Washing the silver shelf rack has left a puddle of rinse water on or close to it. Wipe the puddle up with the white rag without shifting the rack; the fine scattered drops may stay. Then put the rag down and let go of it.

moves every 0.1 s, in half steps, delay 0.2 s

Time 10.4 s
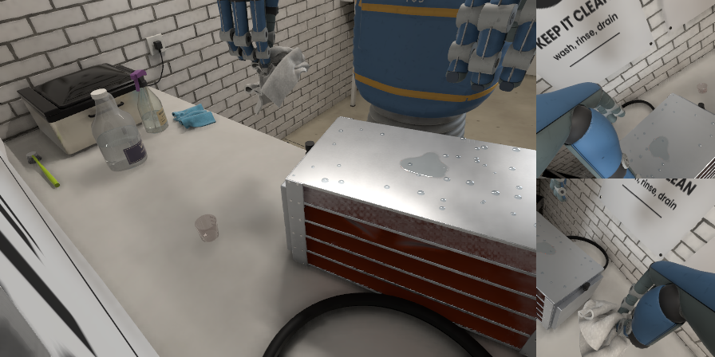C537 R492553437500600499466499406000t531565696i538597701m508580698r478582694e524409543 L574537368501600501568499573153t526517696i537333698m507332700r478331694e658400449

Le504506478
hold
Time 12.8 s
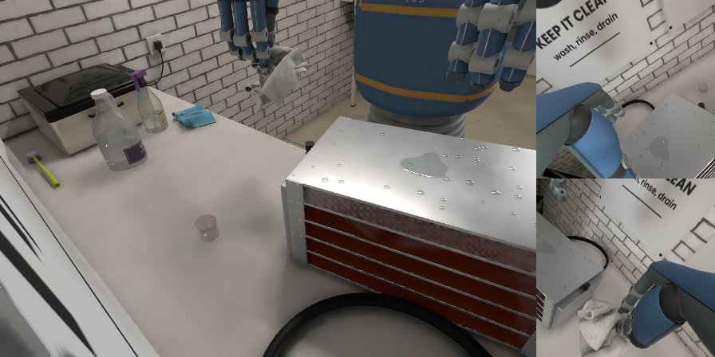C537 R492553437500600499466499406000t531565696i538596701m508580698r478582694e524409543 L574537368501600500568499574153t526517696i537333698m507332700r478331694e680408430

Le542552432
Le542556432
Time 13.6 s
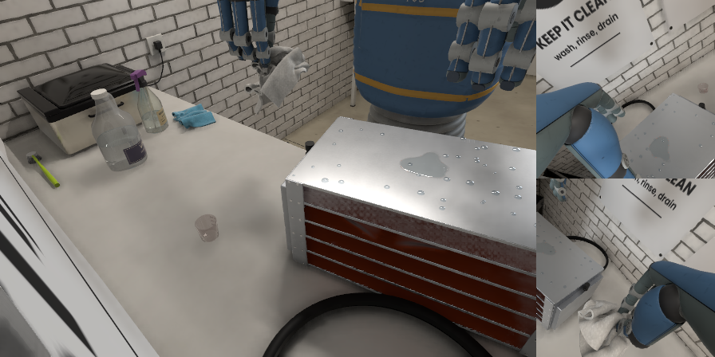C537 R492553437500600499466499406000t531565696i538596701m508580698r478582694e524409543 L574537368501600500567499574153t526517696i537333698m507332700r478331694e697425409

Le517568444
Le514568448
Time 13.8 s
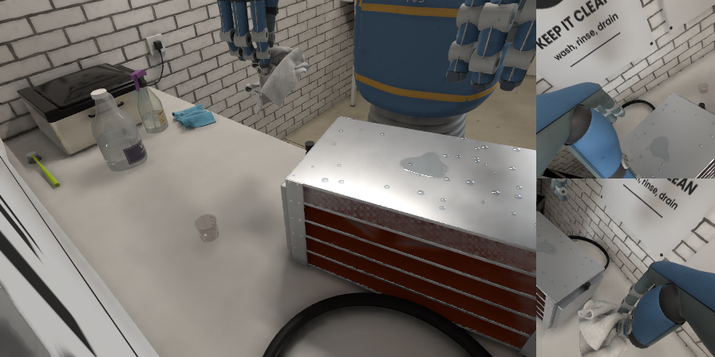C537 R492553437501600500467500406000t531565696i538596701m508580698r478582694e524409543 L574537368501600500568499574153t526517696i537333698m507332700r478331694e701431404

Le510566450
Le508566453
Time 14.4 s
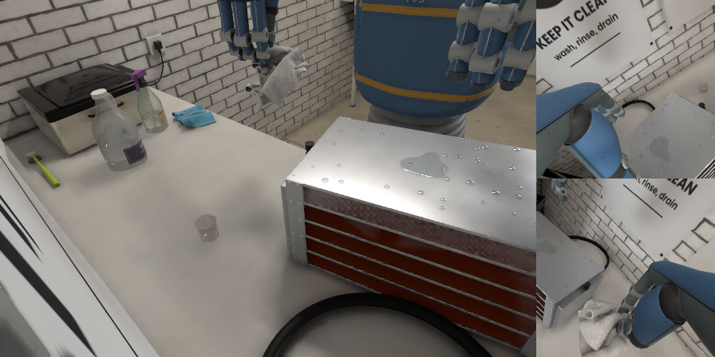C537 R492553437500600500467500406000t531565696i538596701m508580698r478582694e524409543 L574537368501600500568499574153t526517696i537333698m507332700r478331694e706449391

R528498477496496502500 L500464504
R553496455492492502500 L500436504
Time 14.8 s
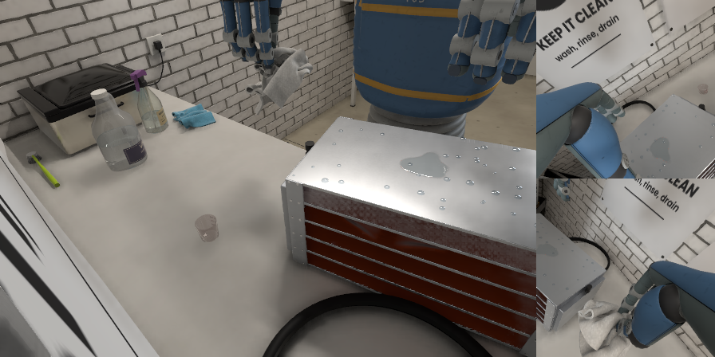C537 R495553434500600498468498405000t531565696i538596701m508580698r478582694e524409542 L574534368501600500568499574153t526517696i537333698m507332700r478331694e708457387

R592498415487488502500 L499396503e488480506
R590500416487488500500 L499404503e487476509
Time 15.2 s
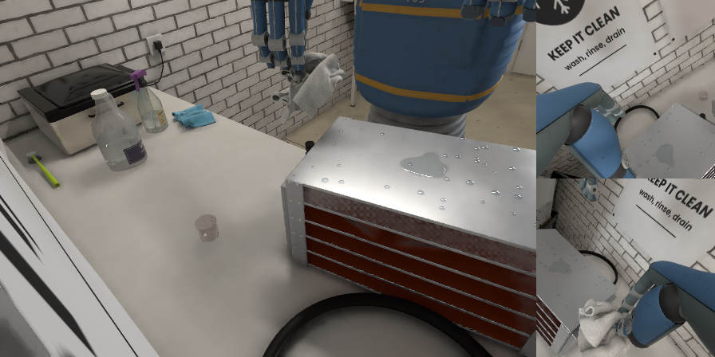C537 R511553418499600492475492404000t531565696i538597701m508580698r478582694e531410533 L575516368501600501568499574153t526517696i537333698m507332700r478331694e708454389

R591498418485486501500r500499500 L498472505
R592498417485486501500
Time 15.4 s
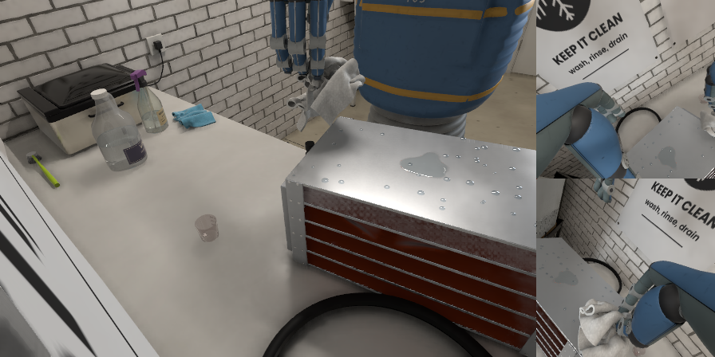C537 R519553410498599488479488403000t532566696i538597701m508580698r478582694e534412528 L574510368501600501568499573153t526517696i537333698m507332700r478331694e708451390

R594500416485488501500
R592498415485488501500
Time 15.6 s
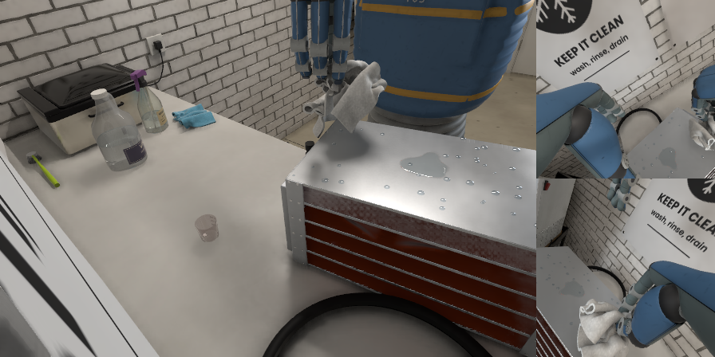C537 R527553402498599484483484403000t532566696i538597701m508579698r478581694e538414523 L574507369501600501568499573153t526517696i537333698m507332700r478331694e707450391

R590500416484486499500 L500496504
R589504419482486500500
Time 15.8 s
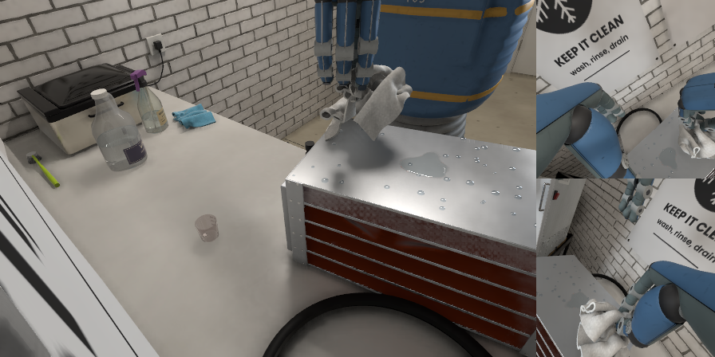C537 R536554393498598480487480403000t532566696i538597702m508579698r478581694e542416518 L574508368501600501568499573153t526517696i537333698m507332700r478331694e707450391

R585514421482486500500
R581536430485488501500
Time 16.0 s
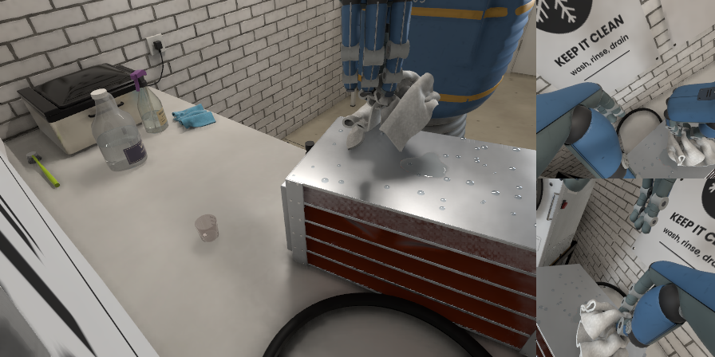C537 R545554384499597477491477403000t532566696i538597702m508579698r478581694e545419512 L574508368501600501568499574153t526517696i537333698m507332700r478331694e707449391

R563566443m500494497e504574419
R544582462e485576427
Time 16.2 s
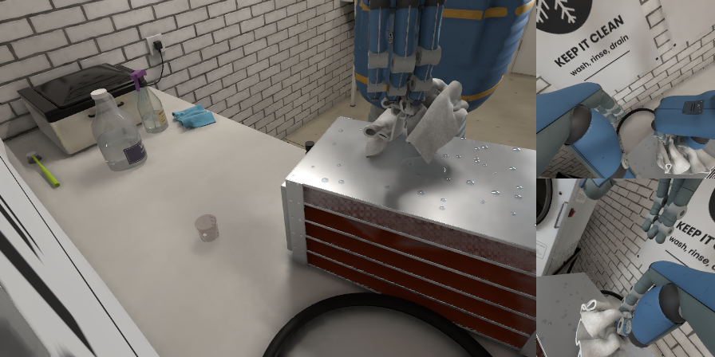C537 R553556376500596472495472404000t532567696i538597702m508579698r478581694e548423507 L574508368501600501568499573153t526517696i537333698m507332700r478331694e707449391

R522576482e466570441
R508558494e456558457 L498496505
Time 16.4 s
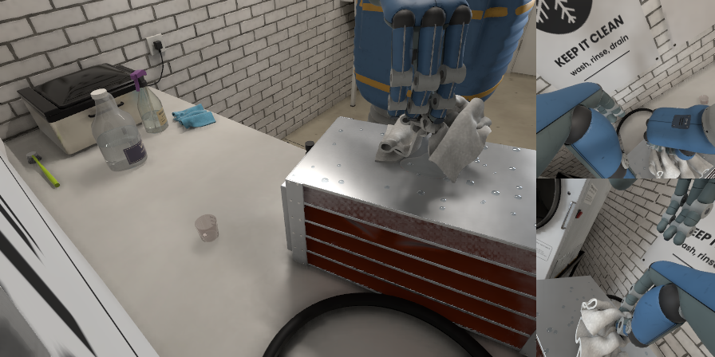C537 R559563371499596471497471404000t532567696i538598702m507578698r478581694e550428501 L574508368501600500568499573153t526517696i537333698m507332700r478331694e707449391

R501544502i498473490e452550468
R498532505e458542474
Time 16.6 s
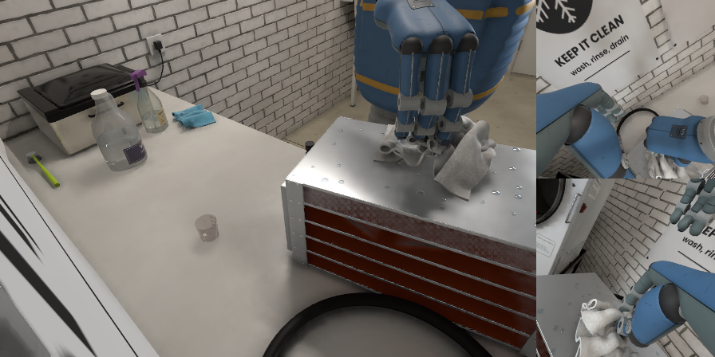C537 R561570369500595470497470405000t532567696i538598702m507578698r478581694e549434495 L574508368501600501568499574153t526517696i537333698m507332700r478331694e707449391

R498518505e471530483
Re485520488
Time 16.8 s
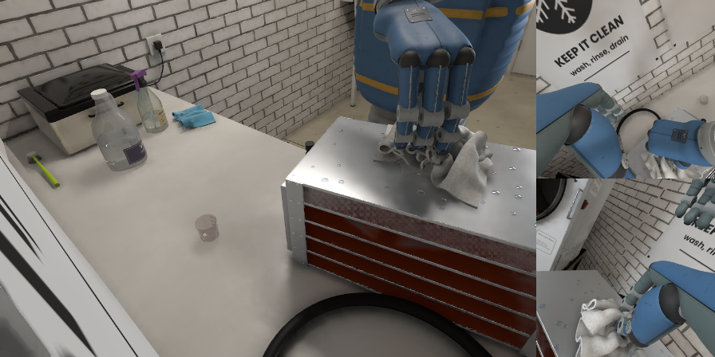C537 R561574369500595469497469405000t532567696i538598702m507578698r478581694e545437493 L574508369501600500568499573153t526517696i537333698m507332700r478331694e707449391

hold
hold
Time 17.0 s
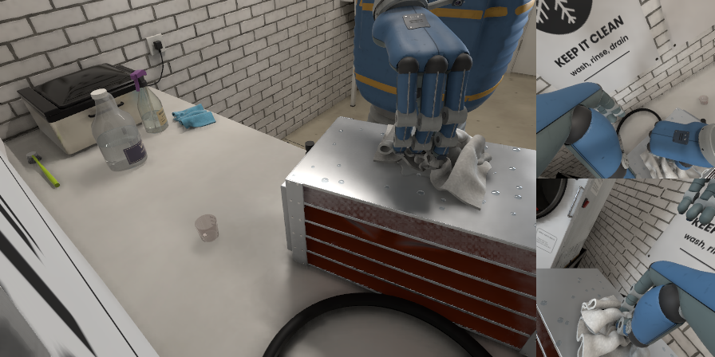C537 R560576369500595469497469405000t532567695i538598702m507578698r478581694e542439492 L574507369501600500568499573153t526517696i537333698m507332700r478331694e707449391

hold
R500500504
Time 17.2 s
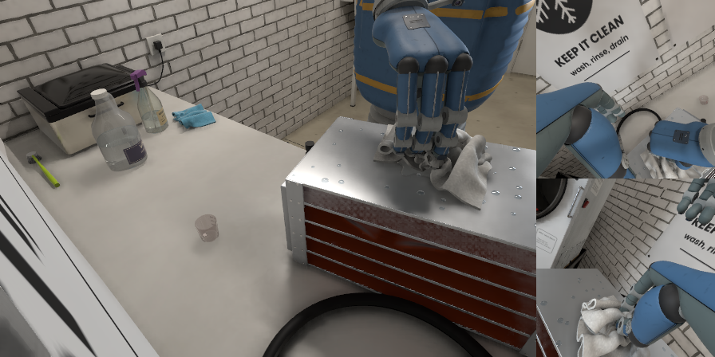C537 R561576369500595469497469405000t532567695i538598702m507578698r478581694e542439492 L574508368501600501568499573153t526517696i537333698m507332700r478331694e707449391

hold
L499494507
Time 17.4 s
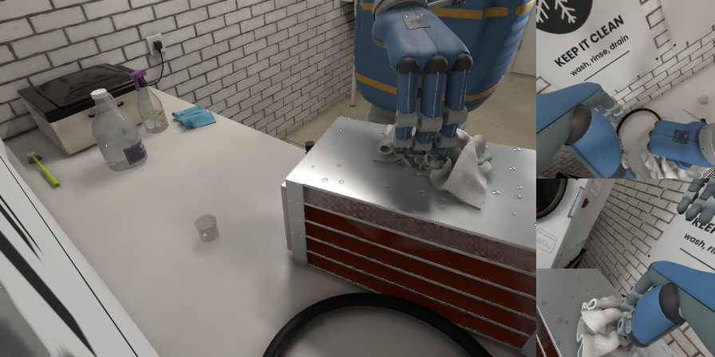C537 R561576369500595469497469405000t532567695i538598702m507578698r478581694e542439492 L574508368501600501568499573153t526517696i537333698m507332700r478331694e707449391

L499492507
hold
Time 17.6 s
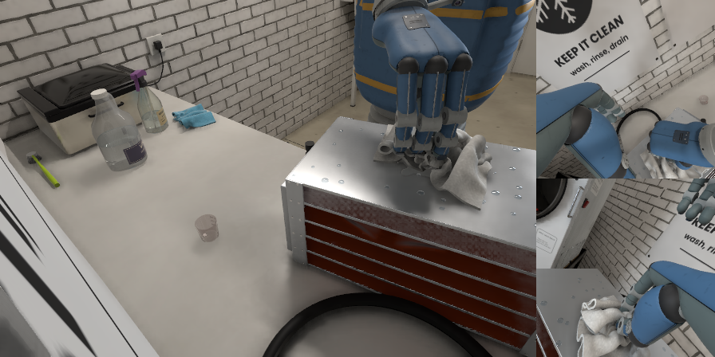C537 R561576369500595469497469405000t532567695i538598702m507578698r478581694e542439492 L574508368501600501568499573153t526517696i537333698m507332700r478331694e707449391

hold
hold
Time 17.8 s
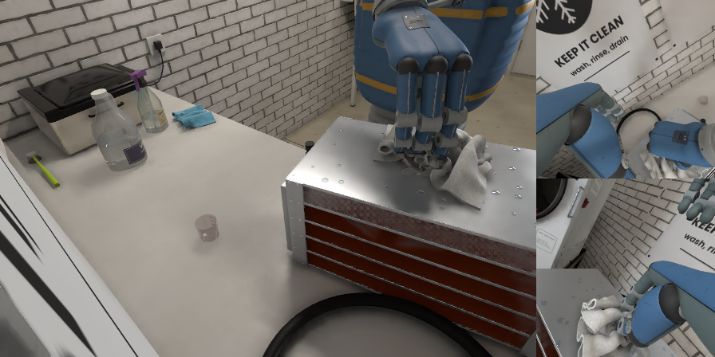C537 R561576369500595469497469405000t532567695i538598702m507578698r478581694e542439492 L574507369501600501568499573153t526517696i537333698m507332700r478331694e707449391

R506506495e496522484
R513512491e490530480
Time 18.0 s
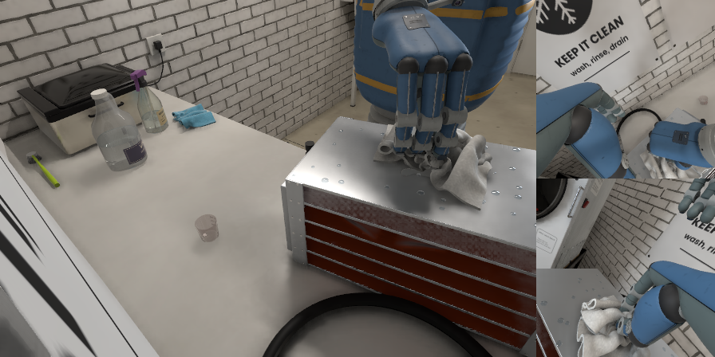C537 R561576369500595469497469405000t532567695i538598702m507578698r478581694e542439492 L574507369501600501568499573153t526517696i537333698m507332700r478331694e707449391

R518510513e472524489
R512504541e451512505
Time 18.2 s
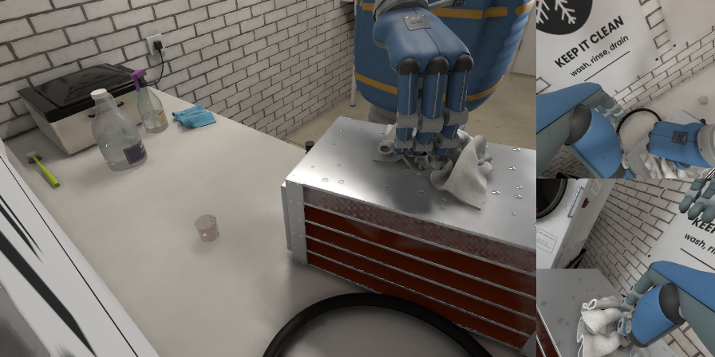C537 R561576368500595469497469405000t532567695i538598702m507578698r478581694e541440492 L574507369501600501568499573153t526517696i537333698m507332700r478331694e707449391

R484502544e428514512
R455502525e424524510 L499496507
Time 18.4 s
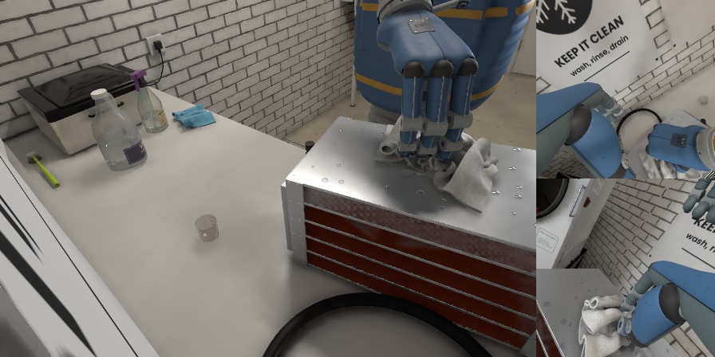C537 R563577369500595469497469405000t532567695i538598702m507578698r478581694e540441491 L574507369501600501568499573153t526517696i537333698m507332700r478331694e707449391

R443502489
R455504460
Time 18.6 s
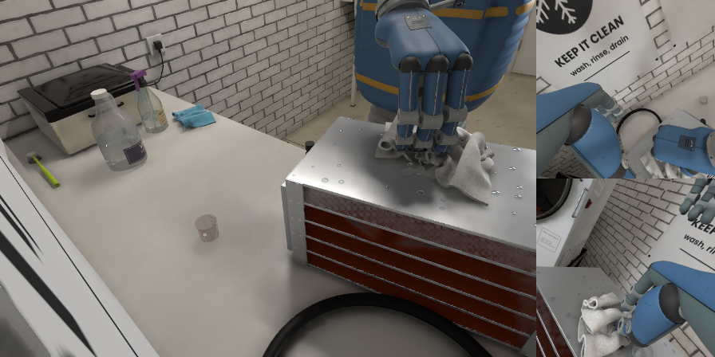C537 R561577373499595468497468405000t532567695i538598702m507578698r478581694e534441493 L574507369501600501568499573153t526517696i537333698m507332700r478331694e707449391

R492504444
R527502443
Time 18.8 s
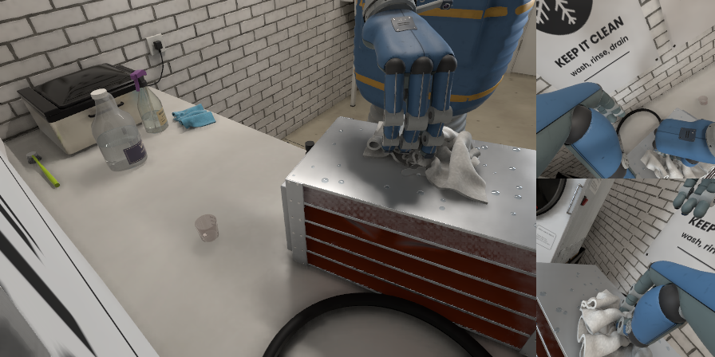C537 R556577371500595468497468405000t532567695i538598702m507578697r478581694e528443494 L574507369501600500568499573153t526517696i537333698m507332700r478331694e707449391

R557500462e551528463 L504496503
R571500486e533524472
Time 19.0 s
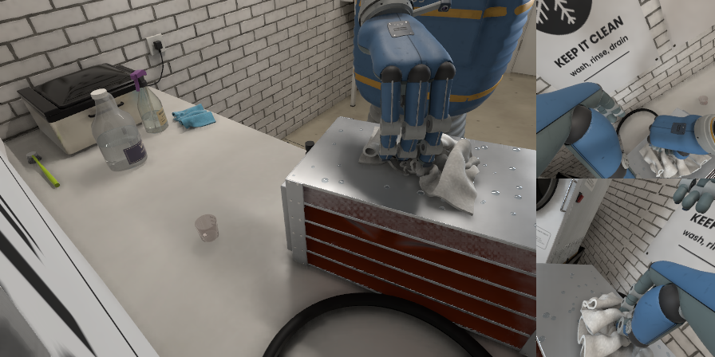C537 R555577365501595470497470405000t532567695i538598702m507578697r478581694e528445492 L574507369501600500568499573153t526517696i537333698m507332700r478331694e707449391

R566502520e498520487
R552502550e470514499
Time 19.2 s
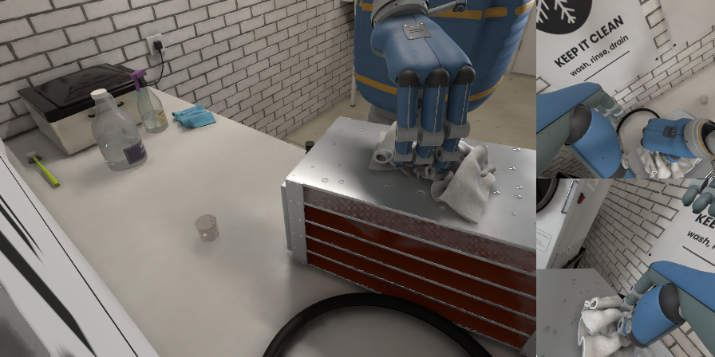C537 R560577361501595470497470405000t532567695i538598702m507578697r478581694e534446489 L574507368501600501568499573153t526517696i537333698m507332700r478331694e707449391

R532502571e454506512
R513502579e455500516
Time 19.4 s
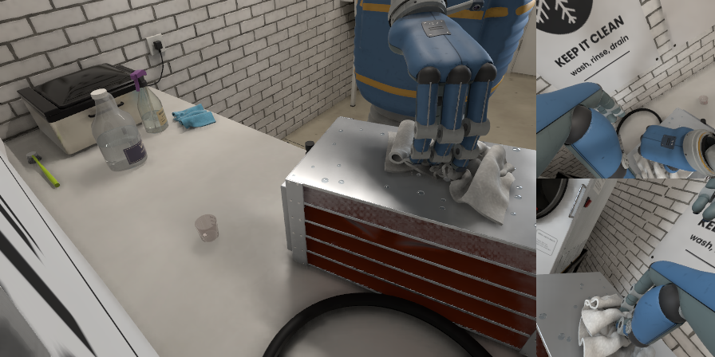C537 R567577363499595469497469405000t532567695i538598702m507578697r478581694e535446489 L574507369501600501568499573153t526517696i537333698m507332700r478331694e707449391

R488502573e455498521
R468502561e451498523
